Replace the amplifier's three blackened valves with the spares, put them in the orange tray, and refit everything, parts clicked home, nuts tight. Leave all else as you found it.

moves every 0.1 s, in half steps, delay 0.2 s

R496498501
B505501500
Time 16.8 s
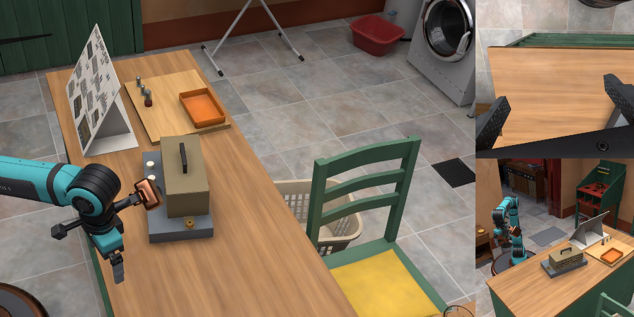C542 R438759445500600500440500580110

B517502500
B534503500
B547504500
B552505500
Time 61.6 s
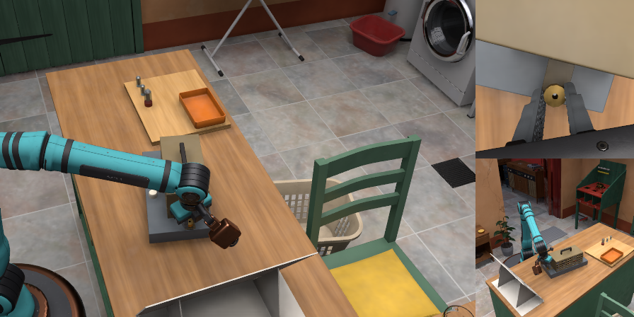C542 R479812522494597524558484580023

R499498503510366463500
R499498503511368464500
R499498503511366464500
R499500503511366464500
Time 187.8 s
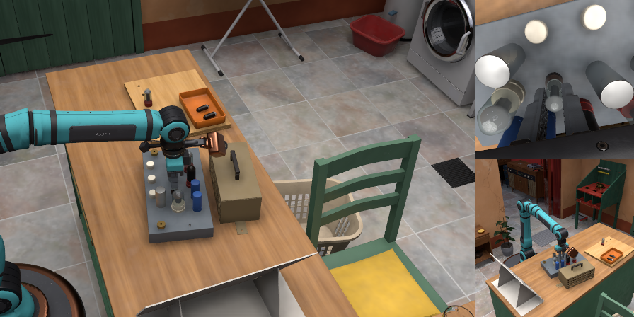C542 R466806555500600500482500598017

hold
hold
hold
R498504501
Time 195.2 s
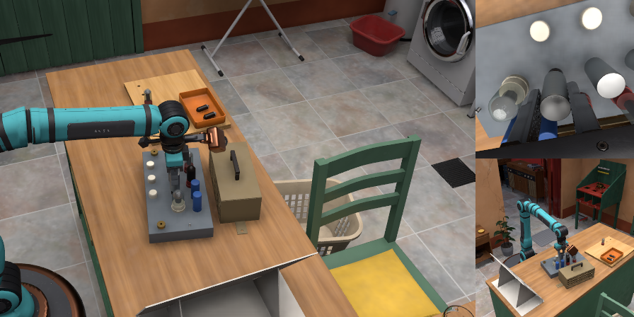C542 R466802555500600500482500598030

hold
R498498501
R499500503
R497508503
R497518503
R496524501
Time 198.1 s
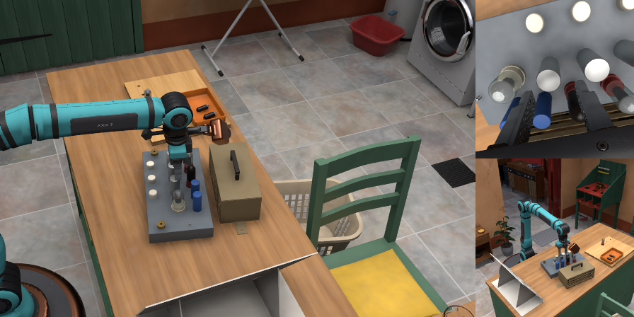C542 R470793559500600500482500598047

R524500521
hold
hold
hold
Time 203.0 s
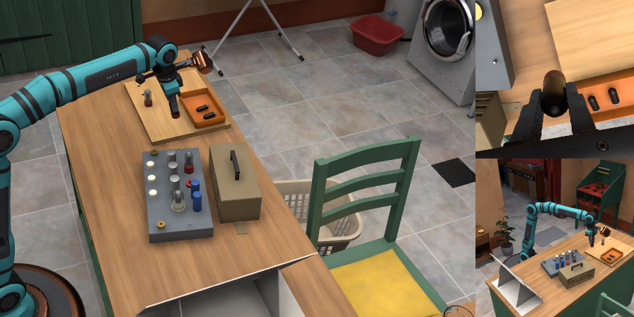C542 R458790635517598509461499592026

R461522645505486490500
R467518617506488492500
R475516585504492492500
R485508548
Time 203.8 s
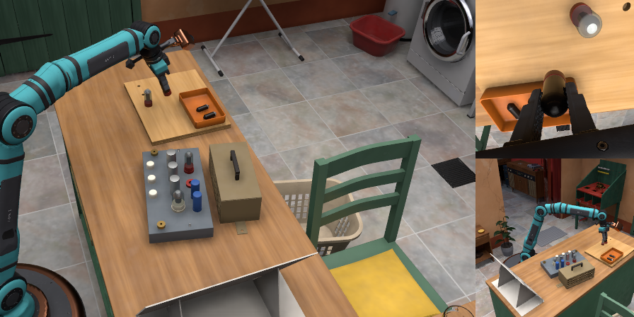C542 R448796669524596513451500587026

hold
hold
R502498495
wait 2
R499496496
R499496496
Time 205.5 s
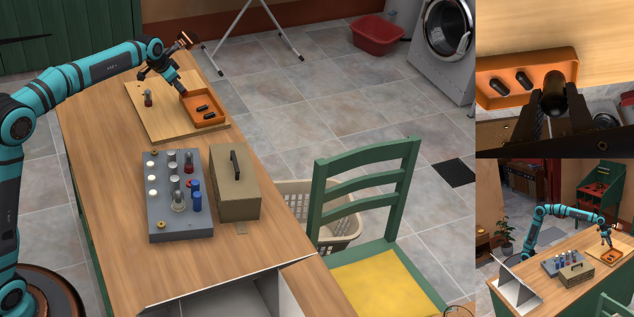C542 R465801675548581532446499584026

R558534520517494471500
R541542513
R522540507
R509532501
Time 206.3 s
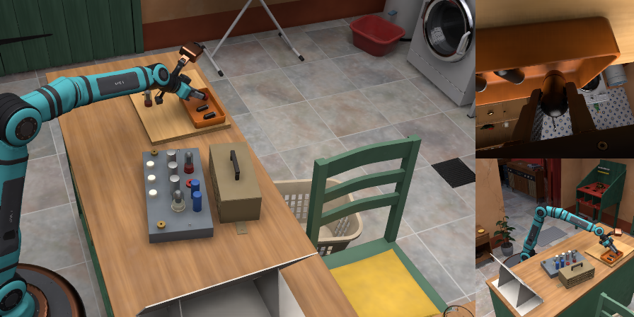C542 R479812680564561546442500581026

R499498496500500500514
R499498496500500500512
hold
hold
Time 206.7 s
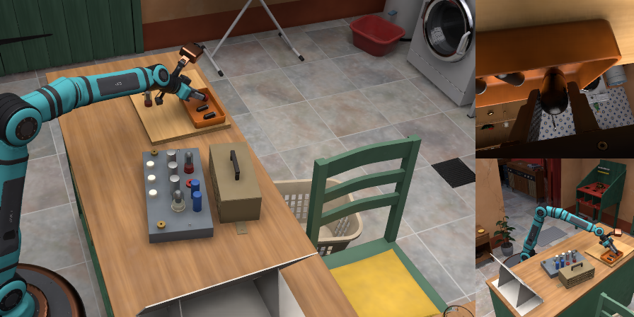C542 R479812680564561546442500581038

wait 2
R486482496
R469468496499502503504
R444462492491504518500
R425468490482506534500
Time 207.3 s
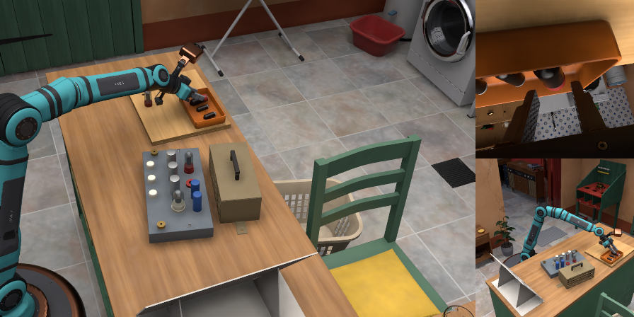C542 R478811680564561546442500581038

R408476490475508551500
R395480490470510559500
R382478488467512564500
R371478488464514566500
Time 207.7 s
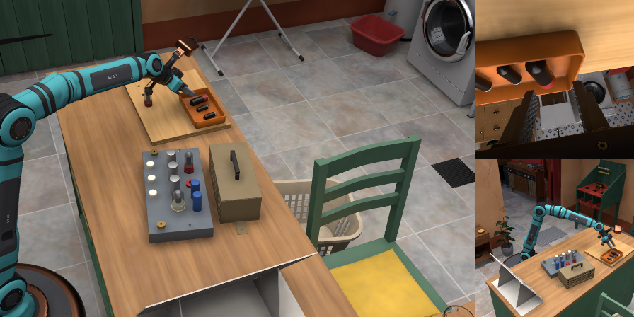C542 R466806679552577536446497584042

R365478483463514564500
R368478480462514560500
R388480482467512552500
R415482487474510541500
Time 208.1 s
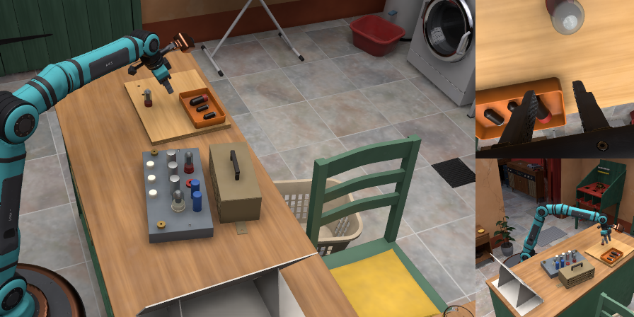C542 R442803677518597513455497589042

R449488492483508525500
hold
R492496496496502506500
R499496496499500503500
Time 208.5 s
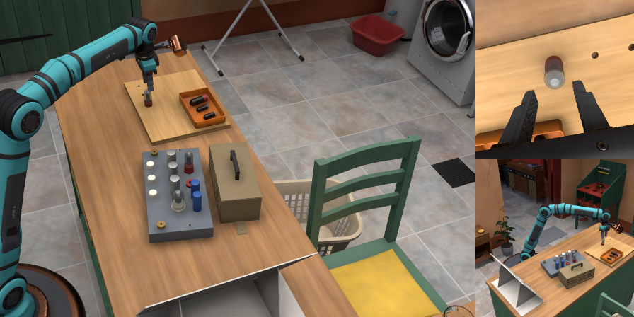C542 R430801675501600501460500592042

hold
hold
R499514498
R502530499
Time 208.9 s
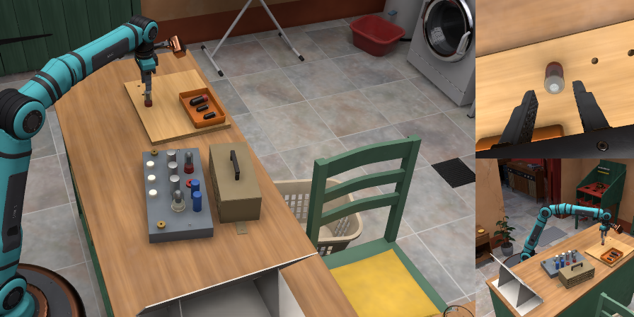C542 R430801675500600500460500592042

R501544497
R503550497
R502548495
R503542497
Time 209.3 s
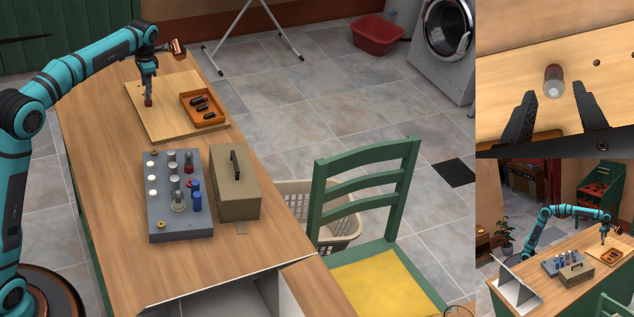C542 R431808675500600500460500592042

R503528497
hold
hold
hold
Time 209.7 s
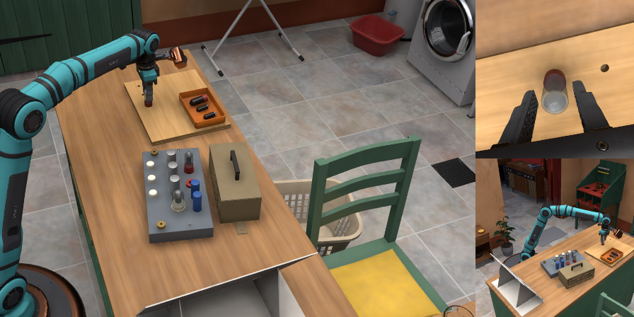C542 R431814675500600500460500592042

hold
R499496498500500500473
hold
hold
hold
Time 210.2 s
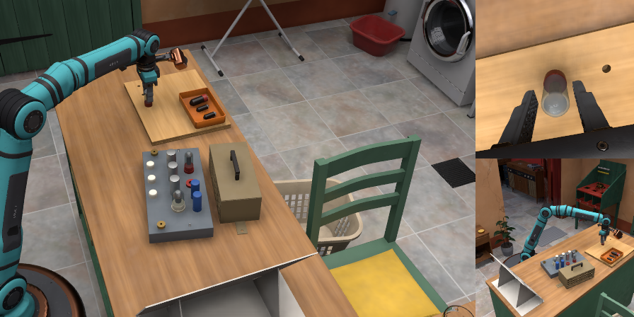C542 R431814675500600500460500592026

R499490496
R499476496
R499460496
R501448497
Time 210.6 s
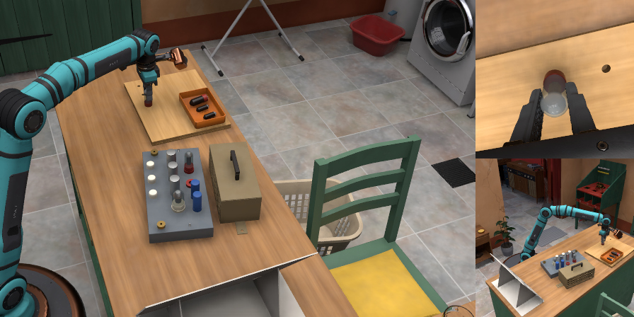C542 R431812675500600500460500592026

R501452497
R501466497
hold
hold
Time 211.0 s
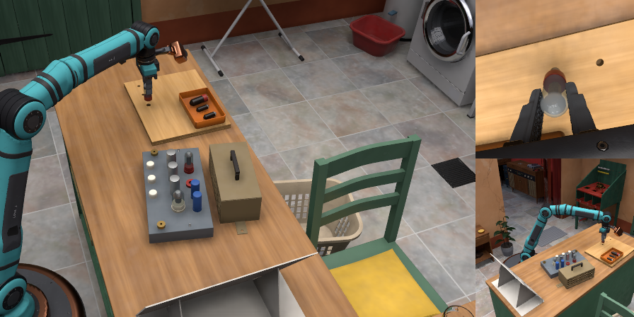C542 R431806675500600500460500592026

hold
hold
R508482480
R518466460500502500500
R534456420500504500500
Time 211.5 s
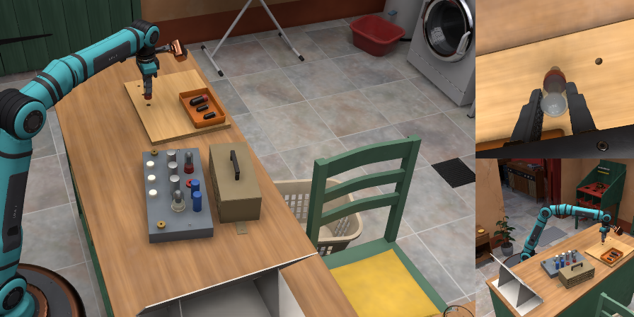C542 R432804674500600500460500592026

R547458386500508500500
R560460361500510500500
R567460352500510500500
R570458349499508498500
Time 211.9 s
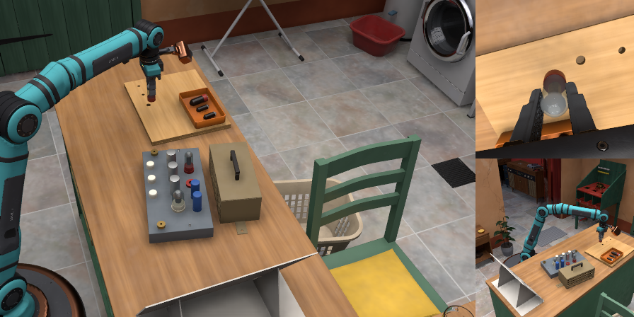C542 R440797656500600501464499593026

R574458347499508498500
R573458343499508498500
R572460342497510499500
R566464342497510499500
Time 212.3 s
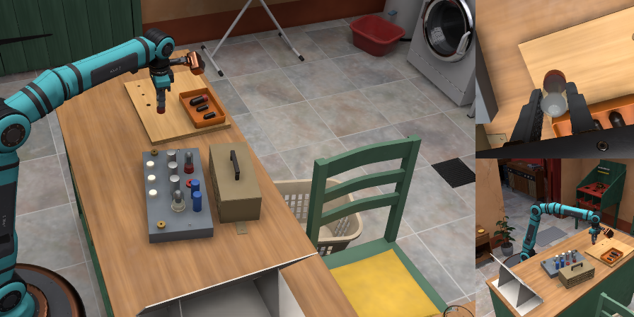C542 R451792633500600501468499595026

R561466346497510499500
R561466346500508500500
R562464345500508500500
R560468344500508500500
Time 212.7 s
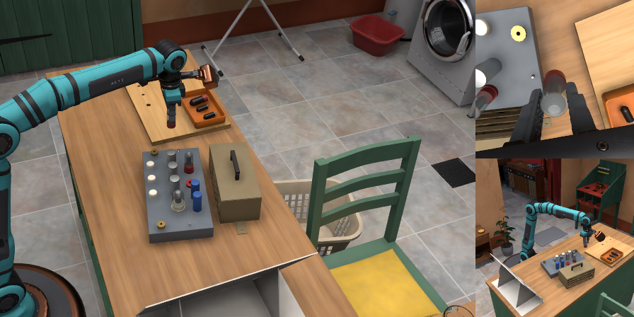C542 R461786607500600501474499597026

R554472346497510499500
R553474348497510499500
R552484357497510499500
R545528387
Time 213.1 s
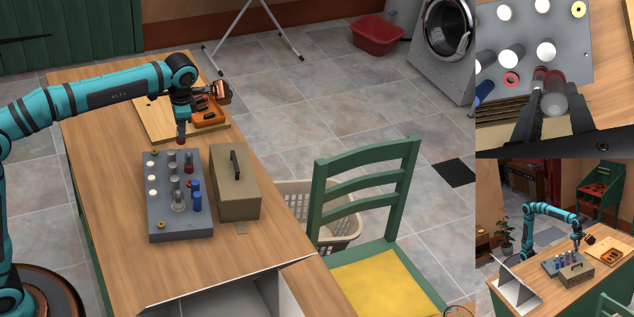C542 R472781578500600501480499598026

R534576422497504499500
R522598459
R511588482
R504552492
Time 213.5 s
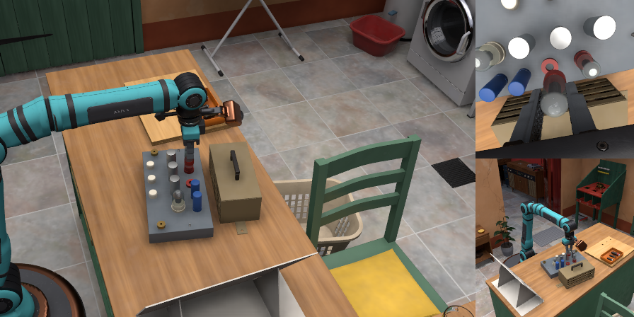C542 R478792565500600500482500598026

R499522498
hold
hold
R498498501
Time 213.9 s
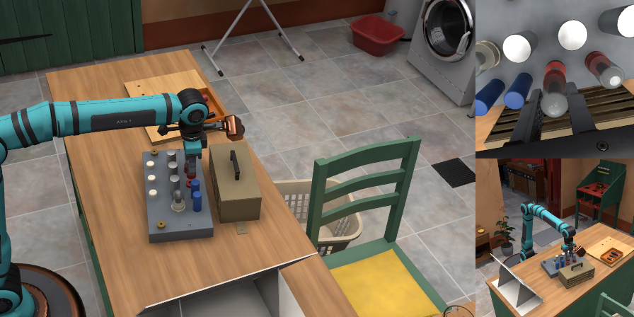C542 R479797565500600500482500598026

hold
hold
hold
R497498503
R495498504
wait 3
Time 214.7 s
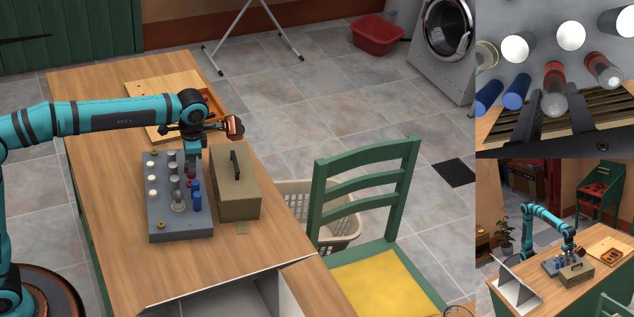C542 R478797565500600500482500598026

R498508501
R500516500
R499522498
R497522499
hold
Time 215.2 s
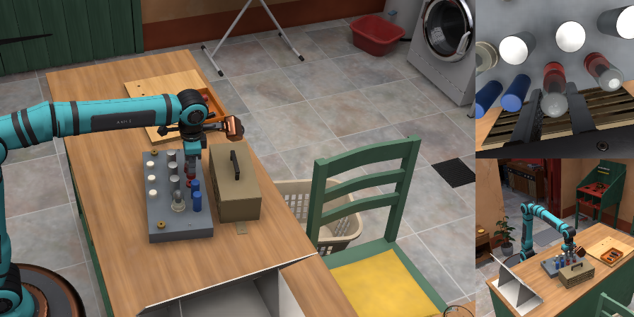C542 R478800565500600500482500598026

hold
hold
hold
R497498499
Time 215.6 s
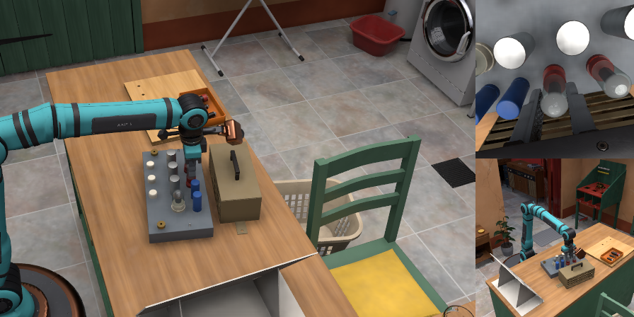C542 R478802565500600500482500598026

R499500498
R499508498
R500518500
R500524500
R501526502
hold
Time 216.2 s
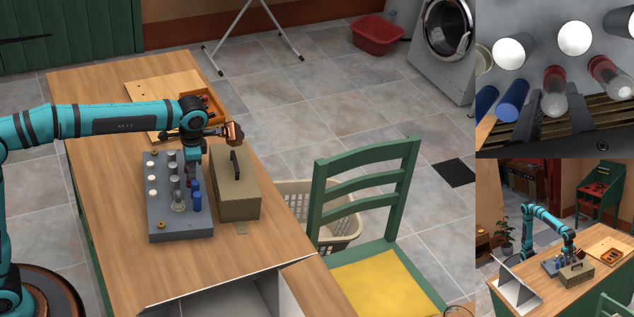C542 R478803565500600500482500598026

R499518503
hold
hold
R498504501
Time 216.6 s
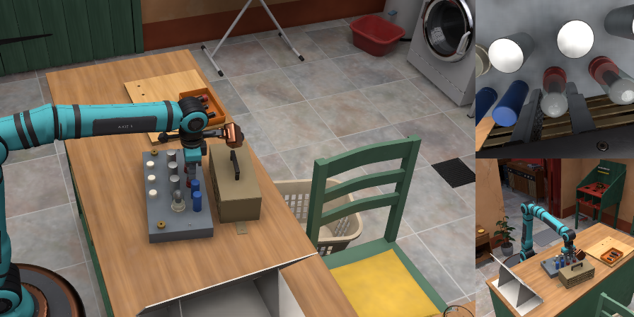C542 R478805565500600500482500598026

R498494501
R498492501
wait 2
R498492501502500499516
hold
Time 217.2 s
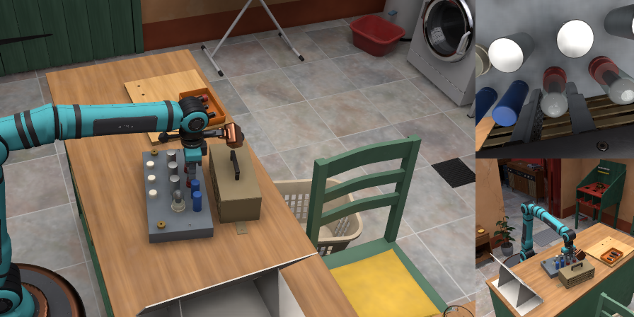C542 R478805565500600500482500598026

hold
hold
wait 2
R508474499
R519452500500496500500
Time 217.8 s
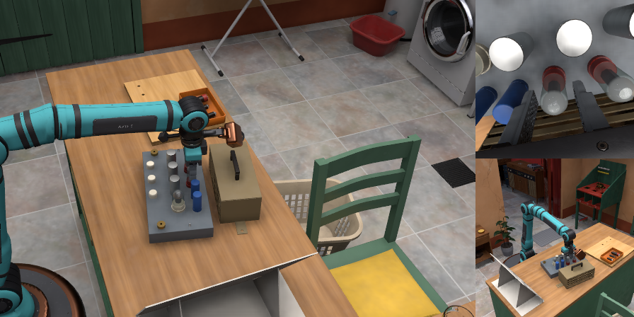C542 R479804565500600500482500598042

R537442502500472500500
R547448507500442500503
R556458508499414498500
R558464509499398498500
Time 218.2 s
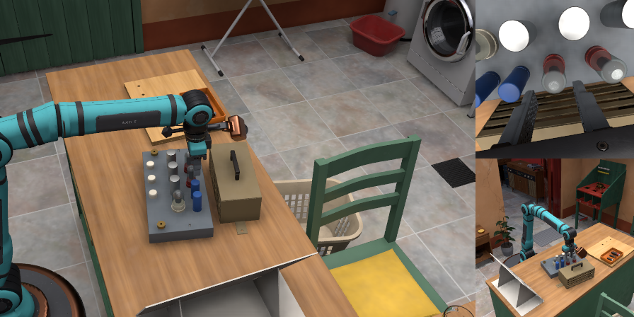C542 R485795566500600500463500593045

R564470507500392500496
R569474510500388500495
R569480510500388500500
R565482511500388500500
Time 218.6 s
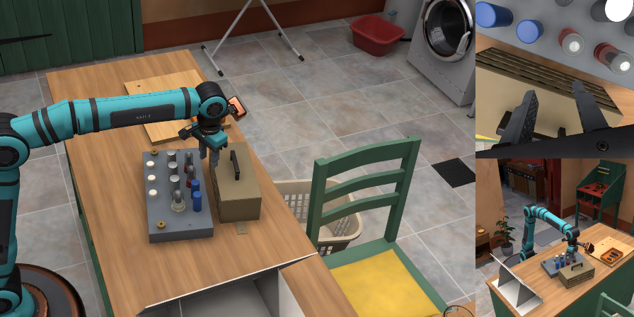C542 R495791567500600500420500559040

R556484510500392500500
R550486510500400500500
R548496509500430500500
R543502508500462500500
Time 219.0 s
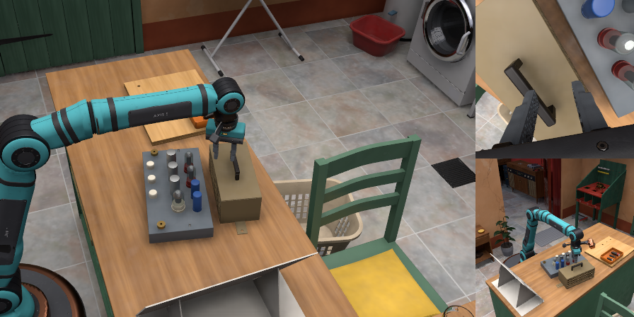C542 R505789569500600500400500499040

R532506506
hold
hold
hold
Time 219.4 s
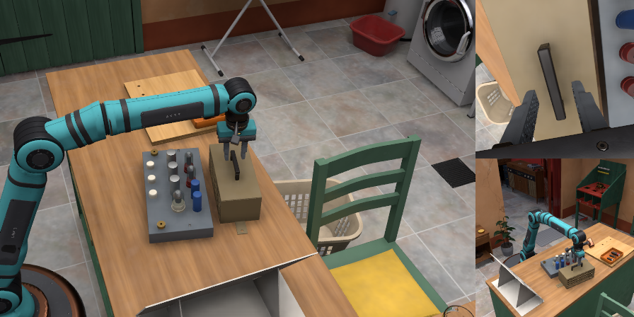C542 R512789570500600500402500482040

hold
hold
R498516501500500500503
R500534500500500500496
R498546501
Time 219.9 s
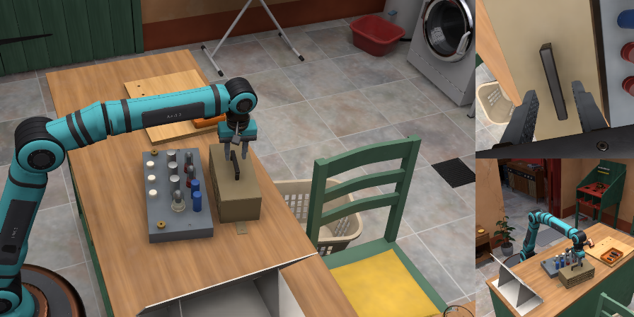C542 R512790570500600500402500483043

R496546501
R494530502
R496514501
hold
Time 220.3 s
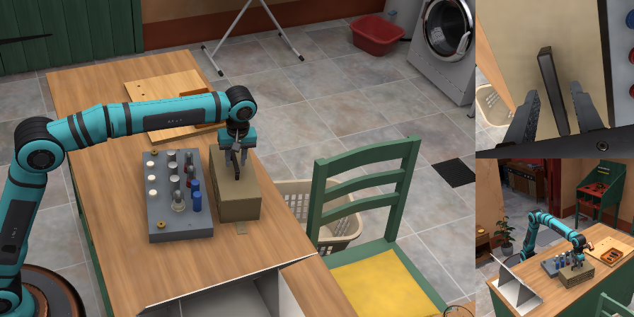C542 R512798570500600500402500483036

hold
hold
R498496501500500500464
hold
hold
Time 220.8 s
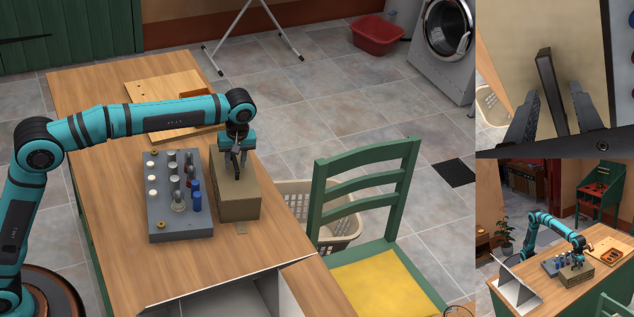C542 R512798570500600500402500483017

hold
R496488499
R496474499
R497450499
R497424497
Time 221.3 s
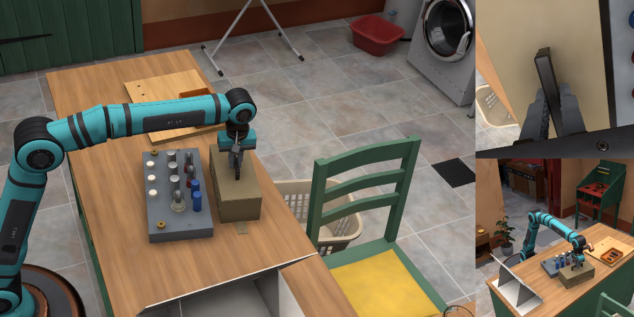C542 R512798570500600500402500483013

R499404498
R497394499
R497402499
R495420498
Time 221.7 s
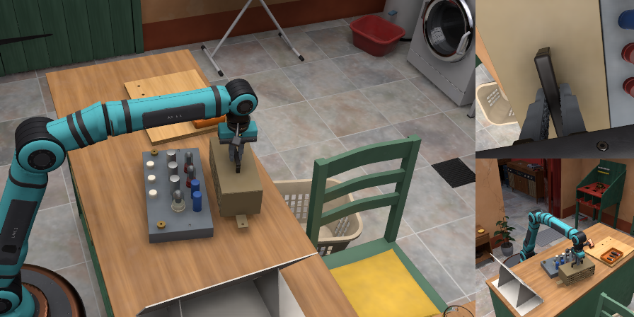C542 R512786569499600500402500483013

R495446498
R496468499
R498486501
hold
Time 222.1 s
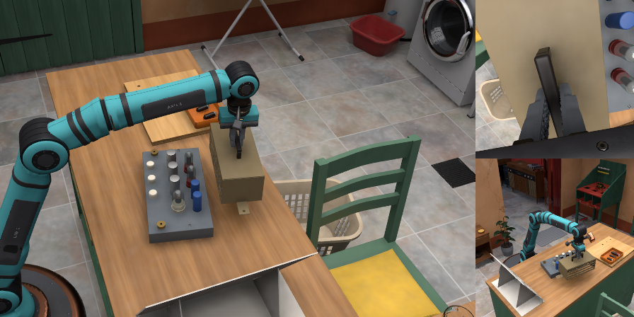C542 R512774569500600500402500483013

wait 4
R496494499
hold
hold
R487470500
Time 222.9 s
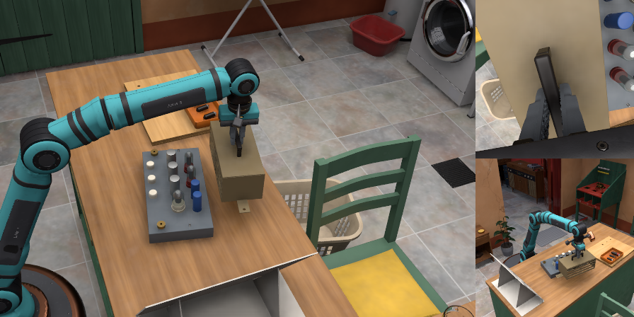C542 R512773569500600500402500483013

R477450500
R445438494
R415444487
R388454484
